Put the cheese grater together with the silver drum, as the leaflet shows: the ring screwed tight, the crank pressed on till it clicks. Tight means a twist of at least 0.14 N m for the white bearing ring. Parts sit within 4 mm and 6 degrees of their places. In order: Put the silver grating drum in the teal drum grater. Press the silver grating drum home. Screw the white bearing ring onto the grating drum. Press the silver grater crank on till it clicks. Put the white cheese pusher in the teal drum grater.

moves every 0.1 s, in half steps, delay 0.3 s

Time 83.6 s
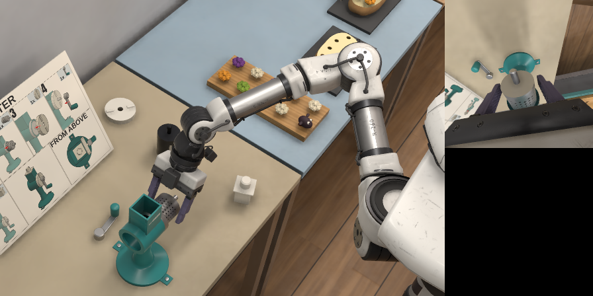C550 R506847490475590464581499442074e602767534

R513496516
hold
hold
hold
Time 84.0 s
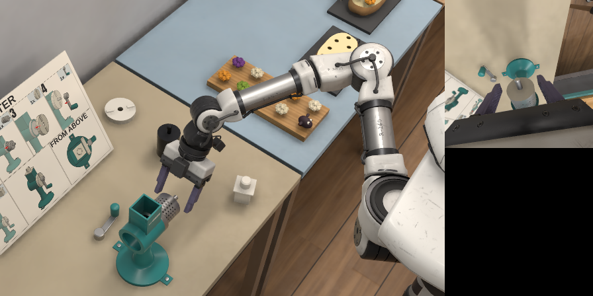C550 R510845496475590464581499442074e609767534

R500500500500500500493
hold
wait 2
R500500500500500500493
hold
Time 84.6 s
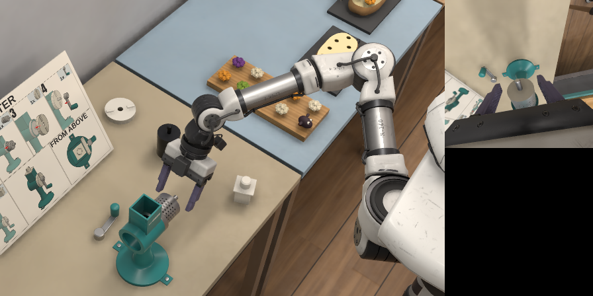C550 R510845496475590464581499442074e610767534

R500500500500500500493
hold
R500500500500500500493
hold
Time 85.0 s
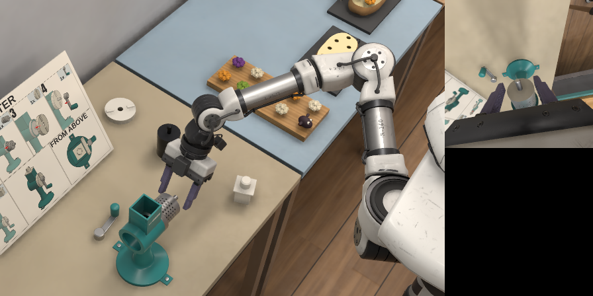C550 R510845496475590464581499442060e610767534

R500500500500500500493
hold
R500500500500500500493
hold
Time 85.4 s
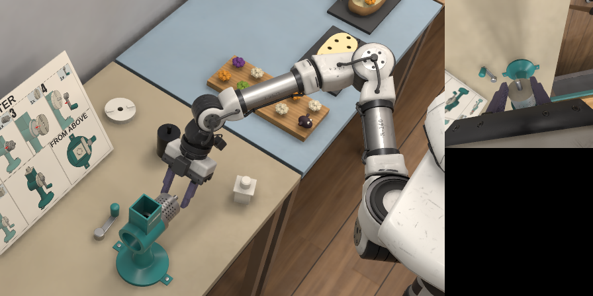C550 R510845496475590464581499442046e610767534

R500500500500500500494
hold
hold
hold
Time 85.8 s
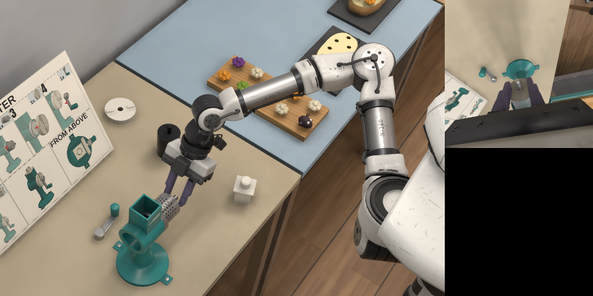C550 R510845496475590464581499442032e610767534

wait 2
R498500498
R495500495
R493500493
R492500491
R492498491
R492498489
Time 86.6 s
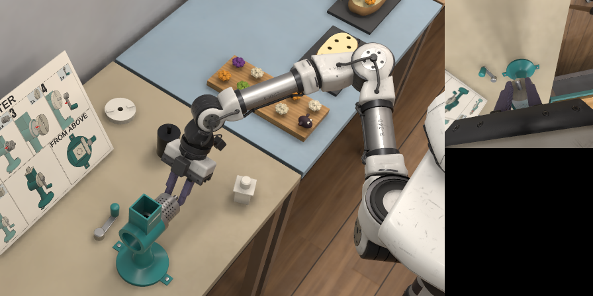C550 R510845496475590464581499442026e609767534

R492498489
R494498491
R495500493
R495500495
